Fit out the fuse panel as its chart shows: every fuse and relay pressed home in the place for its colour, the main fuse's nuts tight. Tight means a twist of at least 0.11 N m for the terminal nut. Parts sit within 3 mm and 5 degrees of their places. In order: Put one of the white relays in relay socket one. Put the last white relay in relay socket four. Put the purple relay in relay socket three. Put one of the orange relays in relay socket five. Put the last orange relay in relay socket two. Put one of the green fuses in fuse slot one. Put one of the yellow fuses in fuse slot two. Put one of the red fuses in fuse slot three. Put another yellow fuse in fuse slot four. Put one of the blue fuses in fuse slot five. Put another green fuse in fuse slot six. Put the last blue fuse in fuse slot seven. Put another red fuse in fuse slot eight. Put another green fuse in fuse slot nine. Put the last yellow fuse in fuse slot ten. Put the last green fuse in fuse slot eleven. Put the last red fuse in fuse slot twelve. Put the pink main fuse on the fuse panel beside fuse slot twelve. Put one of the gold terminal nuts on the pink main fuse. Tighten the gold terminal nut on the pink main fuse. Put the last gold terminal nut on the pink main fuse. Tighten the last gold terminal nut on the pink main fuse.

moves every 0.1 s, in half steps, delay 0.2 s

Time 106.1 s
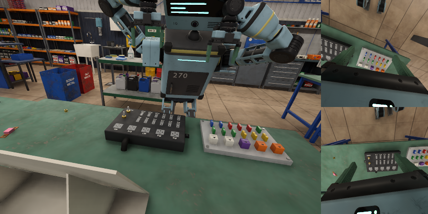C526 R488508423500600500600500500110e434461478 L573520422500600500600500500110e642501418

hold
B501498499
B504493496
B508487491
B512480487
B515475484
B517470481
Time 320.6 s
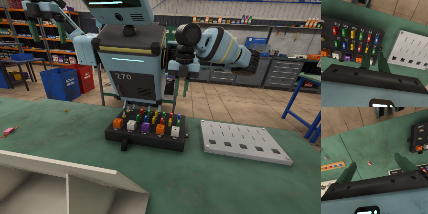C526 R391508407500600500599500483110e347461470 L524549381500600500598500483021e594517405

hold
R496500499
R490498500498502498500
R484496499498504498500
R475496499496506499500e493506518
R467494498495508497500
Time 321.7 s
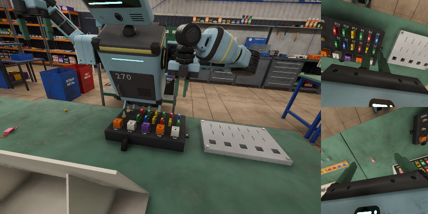C526 R379506406504600494596495474110e343465477 L524549381500600500598500483021e594517405

R430504507490514492500e473538538
R426510508492514489500e471544538
R425516511492514489500e470550536
R424524509492514489500e472556534
R428532508492512489500e471560530
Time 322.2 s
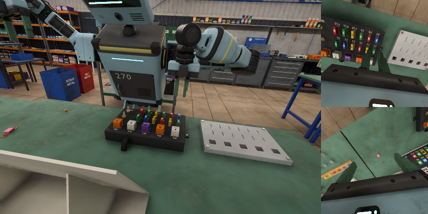C526 R360507408511598484591484462110e336475487 L524549381500600500598500483021e594516405

R432540507493510487500e470564524
R438546504495508487500
R445556498497506486500e473572507
R454564493497502486500
R463568487497500486500e478572492
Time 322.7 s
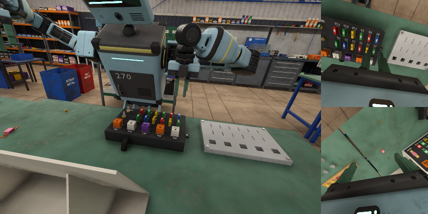C526 R342517410521595476584470456110e327492495 L524549381500600500598500483021e594516405

R474570481500498488500e478570482
R484572472500494490500e480570471
R497572466500490492500e484566460
R508572460503486493500
R516566454504484497500e491554445
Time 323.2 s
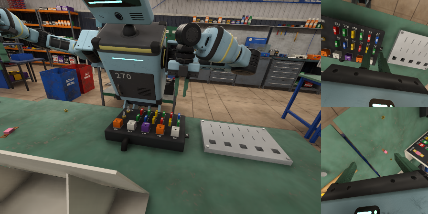C526 R334536405533591475581459458110e321511491 L524549381500600500598500483021e594516405

R523560451502484500500
R531558449504482501500e498546435
R535552448505480505500e500524435
R536540446502478508500e504510434
R541536447502476510500e507508429
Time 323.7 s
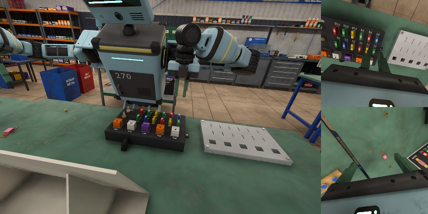C526 R340553392538591484586459470110e319526476 L524549381500600500598500483021e594516405

R541530449502478512500e509502433
R538526454503480514500e512496437
R534520457503480516500e515490438
R531514461501480518500e515486442
R528510464501482518500e516484446
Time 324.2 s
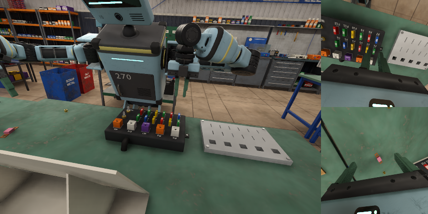C526 R350561379530595494594469488110e321528458 L524549381500600500598500483021e594517405

R522504467501482518500e517480450
R519502470499484518500
R515500473499486518500e516478464
R512498477501488516500
R508496480501490514500e513476475
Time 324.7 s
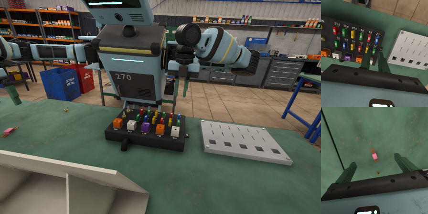C526 R356563370514599499599486503110e326524444 L524549381500600500598500483021e594517405

R507498484500492512500
R506494487498494511500
R502498491500494508500e508486486
R501498494499496506500
R499498496501498504500
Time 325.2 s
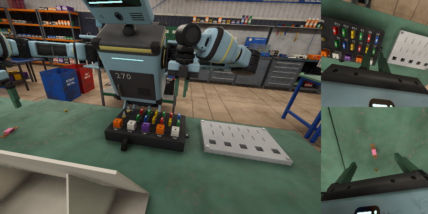C526 R358562365503600500599498511110e329519437 L524549381500600500598500483021e594516405

R500498498500500502500
hold
hold
R500512498500500500460
R497524494500500500460
R497540493500500500460
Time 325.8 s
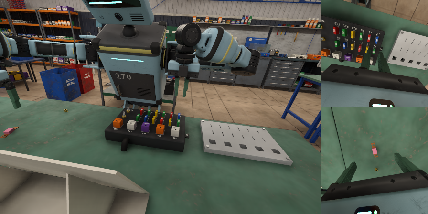C526 R358562364500600500599500513110e330517435 L524549381500600500598500483021e594517405

R498550490500500500460
R498558492500500500460
R499556494500500500472
R498542498
R500528500
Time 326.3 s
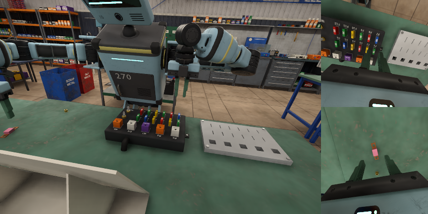C526 R358573362500600500599500513050e330521434 L524549381500600500598500483021e594517405

R500514500
hold
hold
R500500500
hold
hold
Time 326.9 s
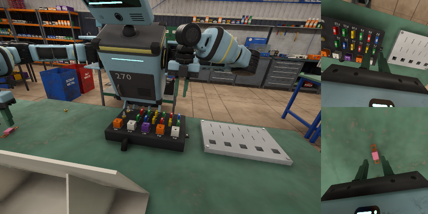C526 R358580362500600500599500513036e330524434 L524549381500600500598500483021e594517405

R502506502500500500496
R505514503
R505524505
R503528506
R503524504
R502516500e500498500
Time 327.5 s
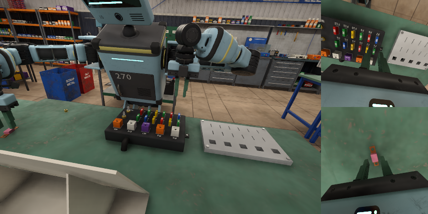C526 R358584363500600500599500513032e330525434 L524549381500600500598500483021e594517405

R502508500
R500502500
hold
hold
R500500500500500500468
hold
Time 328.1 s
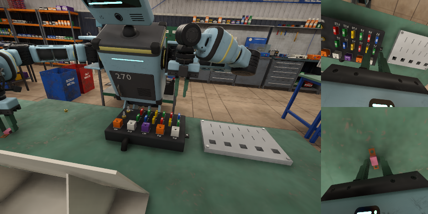C526 R359587363500600500599500513032e330525434 L524549381500600500598500483021e594517405

hold
hold
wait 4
R500488500
R500472500500502500500
R502454500
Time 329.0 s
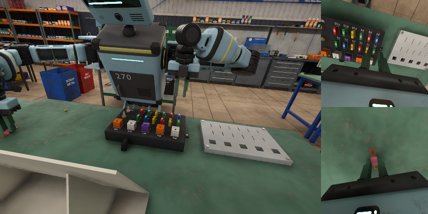C526 R359587363500600500599500513018e330525434 L524549381500600500598500483021e594517405

R509444502500504500500
R532442508500506500500
R556446514500506500500
R575462520500506500500
R582480523500506500500
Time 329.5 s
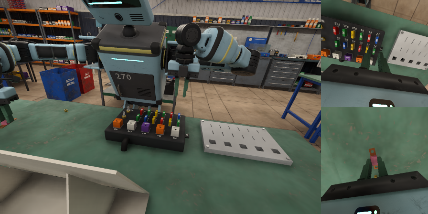C526 R361575364500600500600500509018e330522434 L524549381500600500598500483021e594517405

R586490522502506500500e516488477
R586490522502506500500
R586490524500506500500
R584492524500506498500
R588490524500506498500
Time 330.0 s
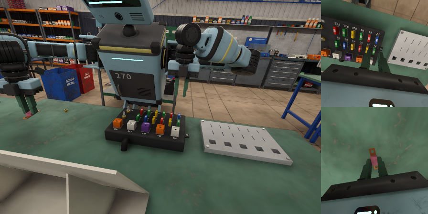C526 R383569369499600500600501504018e334518428 L524549381500600500598500483021e594516405

R592492521502506500500
R590494523500506500500e542488455
R588496526500506498500
R585494526500506498500
R586492524500506500500
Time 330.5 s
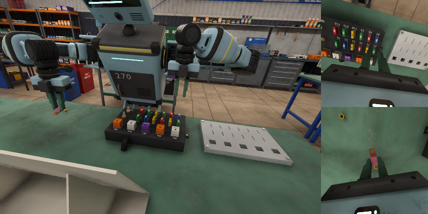C526 R407567375499600500600501498018e343516418 L524549381500600500598500483021e594516405

R586492522500506500500e559484456
R588492524500506500500
R587492526502506498500
R588490526500506498500
R588492522500506500500
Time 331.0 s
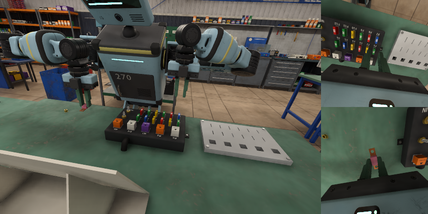C526 R430565382499600500600501492018e357513407 L524549381500600500598500483021e594517405

R587492518500506500500
R588494513
R589498509500506498500e583486476
R576504506
R558512503500504500500
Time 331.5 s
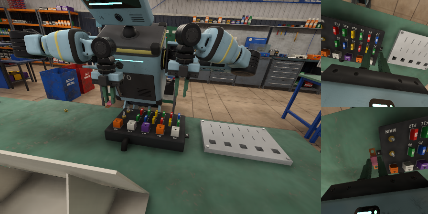C526 R454563387500600500599500487018e377511397 L524549381500600500598500483021e594517405

R535518499
R512522498500502498500
R500514498
hold
hold
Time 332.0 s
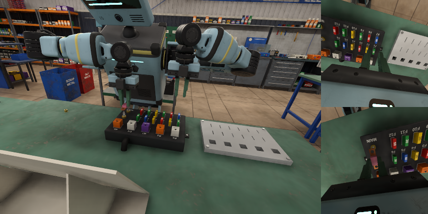C526 R467566388500600500599500484018e390511394 L524549381500600500598500483021e594517405

hold
hold
R500500500
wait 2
R502502502
R504504501
R504506501
R502506502
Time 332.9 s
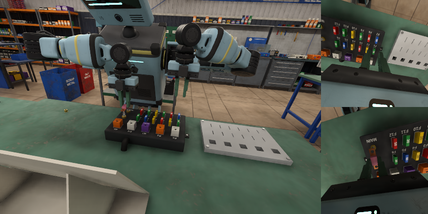C526 R467567388500600500599500483018e390512394 L524549381500600500598500483021e594517405

R500506502
R500506500
R500506498
R500506500
R498506500
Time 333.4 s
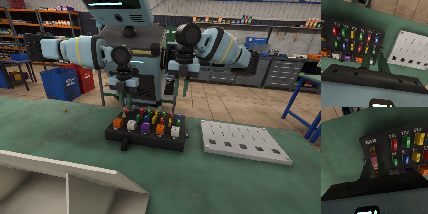C526 R468568388500600500599500483018e390513394 L524549381500600500598500483021e594517405

R498508500
R498510500
R500512500
R500512500
R500512500
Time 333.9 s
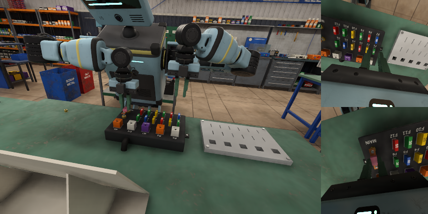C526 R467570388501600500599499483018e390514394 L524549381500600500598500483021e594517405

R500510502
R500510502
R500510500
R500508500
R500500500
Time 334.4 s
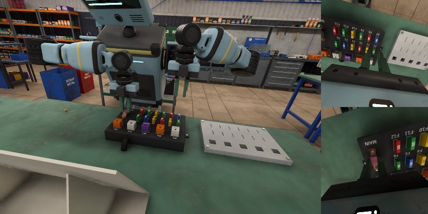C526 R468573388500600500599500483018e390516394 L524549381500600500598500483021e594517405

hold
hold
hold
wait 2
R500500500500500500515
R500500500500500500514
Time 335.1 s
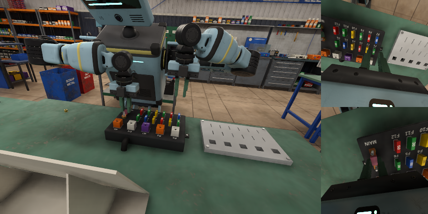C526 R468573388500600500599500483018e390516394 L524549381500600500598500483021e594517405

hold
hold
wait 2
R500486500
R498472500
R486460501
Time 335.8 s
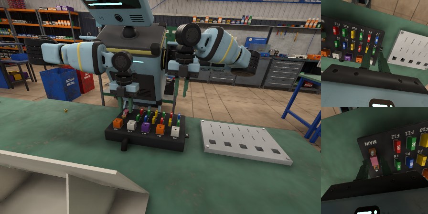C526 R467573389500600500599500483032e390516394 L524549381500600500598500483021e594517405

R468458504
R443468513
R421482521500502502496
R411494525500508502500
R413500523500512500500
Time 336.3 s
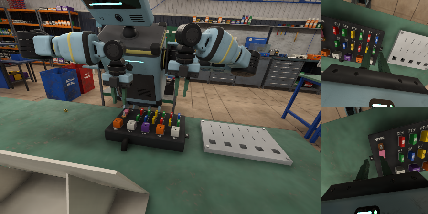C526 R459564390500600500599500483032e383511396 L524549381500600500598500483021e594517405

R415504523500514500500e415500537
R412506521502516500500
R412508521502516500500
R413508523500516502500
R415508523500516502500e424506560
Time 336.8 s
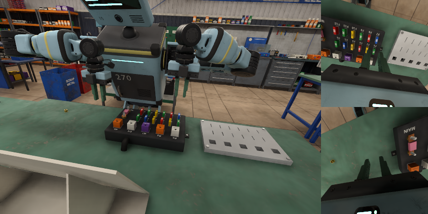C526 R435564397501600500596499471028e360512405 L524549381500600500598500483021e594518405

R414508521500516502500
R412512519500516500500
R408516520502516500500
R408514520502516500500e436514590
R408514520500514502500
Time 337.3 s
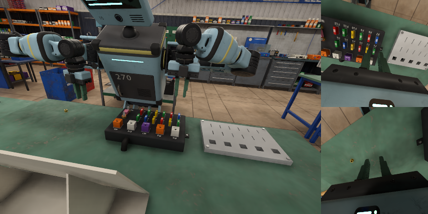C526 R411567402501600500590499457028e339515422 L524549381500600500598500483021e594517405

R414514521500508502500
R422520519
R443532513
R469542506
R486540503
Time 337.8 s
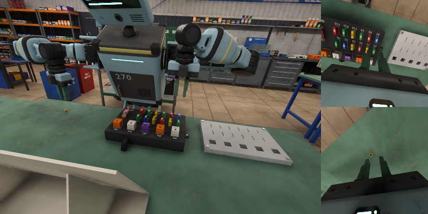C526 R389572408500600500587500450028e324520447 L524549381500600500598500483021e594517405

R496530501
R500516502
R500506500
hold
R500500500
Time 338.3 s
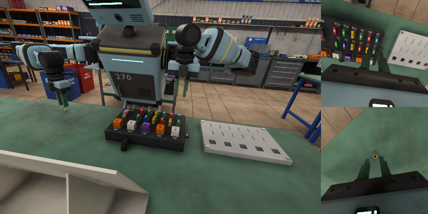C526 R386580408500600500587500450028e322524452 L524549381500600500598500483021e594517405

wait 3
R502506500500502500496
R504514499
R504524501500504500500
R504530501500506500500e501504496
R502526502
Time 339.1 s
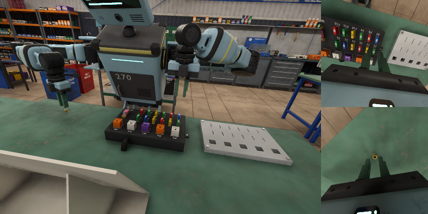C526 R386581408500600500586500450024e323524452 L524549381500600500598500483021e594517405

R502516500498502500500
R500508500
hold
hold
hold
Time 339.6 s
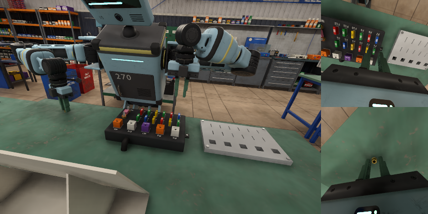C526 R387587408500600500585500447024e323526451 L524549381500600500598500483021e594517405

hold
R500500500500500500493
hold
R500502500500500500494
hold
R500500502502500500496
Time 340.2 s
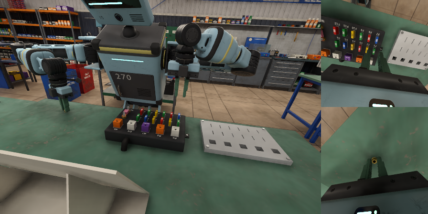C526 R387587408500600500585500447013e323526451 L524549381500600500598500483021e594517405

hold
R500502500500500500496
hold
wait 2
R500488500
R500472500500498500500
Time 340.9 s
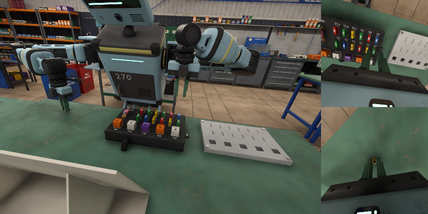C526 R387587409500600500585500447012e323526451 L524549381500600500598500483021e594517405

R504454499500494500500
R512442498500492500500
R533440494500492500500
R557446489500490500500e524470436
R575460486500490500500
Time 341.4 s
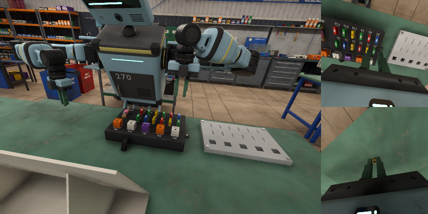C526 R389576408500600500587500451012e323523450 L524549382500600500598500483021e594517405

R584474482500490500500
R586484481500490500500e557480407
R588488483502490498500
R588488483500490498500
R588488483500490500500
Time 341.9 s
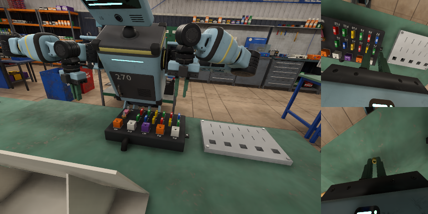C526 R410568404499600500591501459012e334516428 L524549381500600500598500483021e594517405

R590490481500488500500e580482430
R590488479500488498500
R588488479500490498500
R588488481500490498500
R588486483500490500500
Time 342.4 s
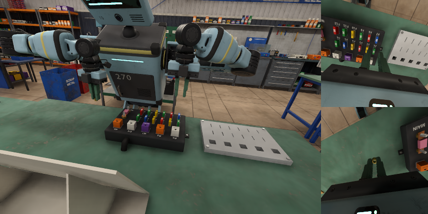C526 R434565399500600500595500468012e355512409 L524549381500600500598500483021e594517405

R588486483500490500500e587484463
R591490486498490498500
R590496491498490498500
R577506497500490500500
R560512503500492500500
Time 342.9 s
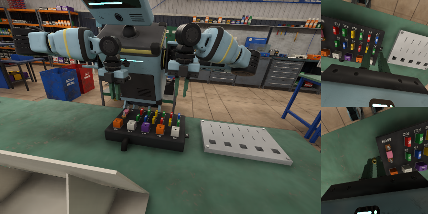C526 R458561395500600500597500477012e378509397 L524549381500600500598500483021e594517405

R533518504500494498500
R513520502500496498500
R502514500
hold
hold
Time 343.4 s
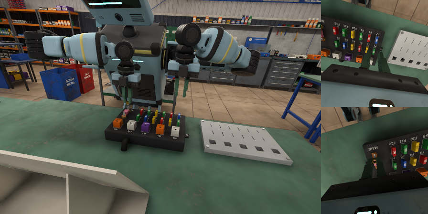C526 R469565395500600500599500483012e391511394 L524549381500600500598500483021e594517405

R500500500
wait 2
R500502500
R502506500
R502508500
R500508500
R498508500
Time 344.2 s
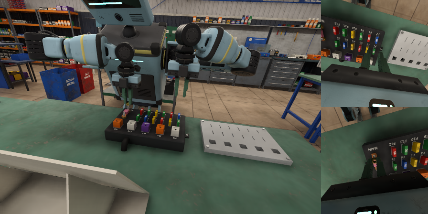C526 R469566395500600500599500483012e391512394 L524549381500600500598500483021e594517405

R498508498
R500506498
R500504500
R500504500
R500506500
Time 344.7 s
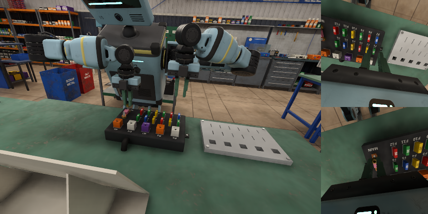C526 R469568394500600500599500483012e391513394 L524549381500600500598500483021e594517405

hold
R500500500
hold
hold
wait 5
R502502500
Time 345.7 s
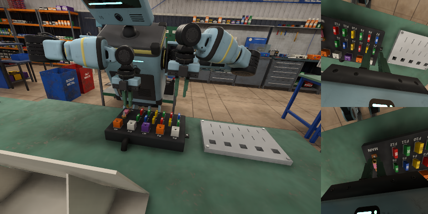C526 R469569395500600500599500483012e391513394 L524549381500600500598500483021e594517405

R502504500500512500500
R500504500500526500500
R500504500500542500500
R500504500500556500500
R500504500500568500500
R500502500500576500500
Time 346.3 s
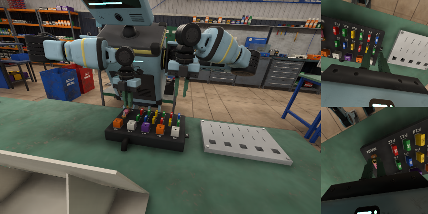C526 R469570395500600500592500461012e391513394 L524549381500600500598500483021e594517405

R500502500500580500500
R500504500500580500500
R500504500500580500500
R500502500500580500500
R500502500500580500500
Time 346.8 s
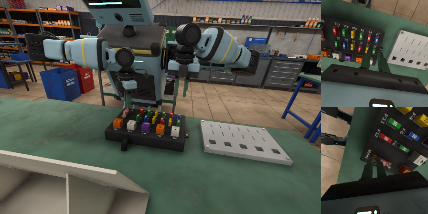C526 R469571394500600500544500410012e391512394 L524549381500600500598500483021e594517405

R500504500500580500500
R500504500500582500500
R500504500500580500500
R500504500500580500500
R500502500500580500500
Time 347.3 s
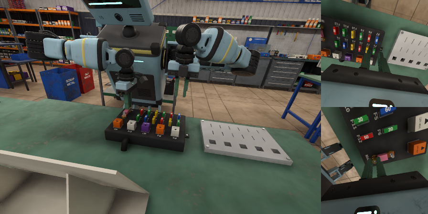C526 R469572394500600500470500404012e391511394 L524549381500600500598500483021e594517405

R500504500500580500500
R500504500500580502500
R500504500500580502500
R500502500500580500500
R500502500500580500500
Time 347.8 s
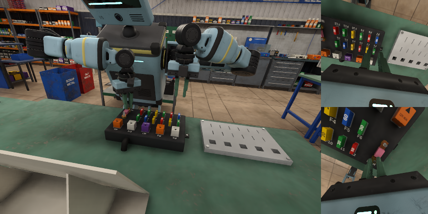C526 R468572394500600500413500450012e392509394 L524549381500600500598500483021e594517405

R500504500500580500500
R500504502500580500500
R500502502500580500500
R502502502500580500500
R502502502500580500500
